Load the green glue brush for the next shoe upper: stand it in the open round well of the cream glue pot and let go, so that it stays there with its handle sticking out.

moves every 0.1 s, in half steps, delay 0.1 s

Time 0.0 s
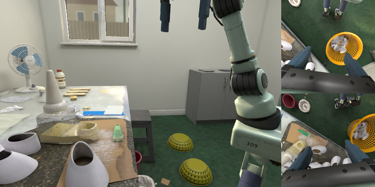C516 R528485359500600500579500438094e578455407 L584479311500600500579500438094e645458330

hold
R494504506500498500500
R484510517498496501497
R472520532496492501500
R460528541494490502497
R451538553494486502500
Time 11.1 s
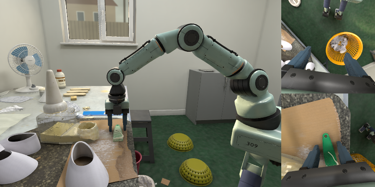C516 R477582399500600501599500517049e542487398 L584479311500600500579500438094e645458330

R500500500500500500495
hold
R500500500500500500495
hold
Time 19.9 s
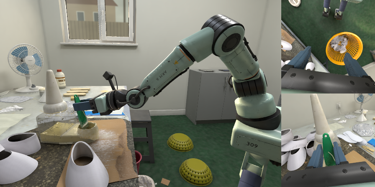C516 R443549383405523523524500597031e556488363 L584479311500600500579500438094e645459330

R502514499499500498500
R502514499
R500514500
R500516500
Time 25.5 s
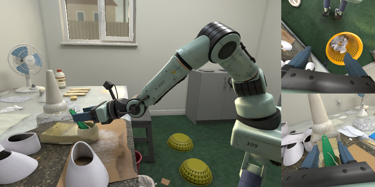C516 R443558383406525523524500597054e553492362 L584479311500600500579500438094e645459330

R510496497500500500503
R522492495500500500509
R537486491
R547482490500500500507
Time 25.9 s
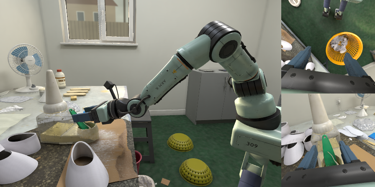C516 R444557382406525523524500597063e554491362 L584479311500600500579500438094e645459330

R554474485
R560468484500502500508
R566458482
R572450482501500502508
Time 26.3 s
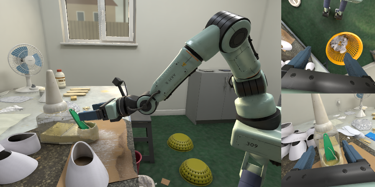C516 R453553380406525523524500597078e560484362 L584479311500600500579500438094e645459330

R572442482
R570438483500500500505e565432520
R566438482e563438522
R559440482500502500503e558444526
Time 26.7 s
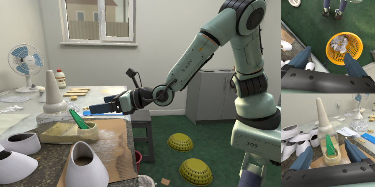C516 R465544377406525523524500597091e569473365 L584479311500600500579500438094e645459330

R546448486e547454530
R534460489e535466527
R520476496e522480516
hold
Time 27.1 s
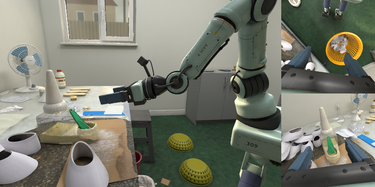C516 R473535375406525523524500597094e578465369 L584479311500600500579500438094e645459330

hold
hold
hold
R500498500
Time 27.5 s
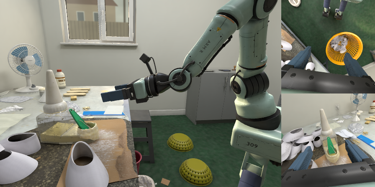C516 R474534374406525524525500597094e579464370 L584479311500600500579500438094e645459330

hold
hold
R500500500
hold
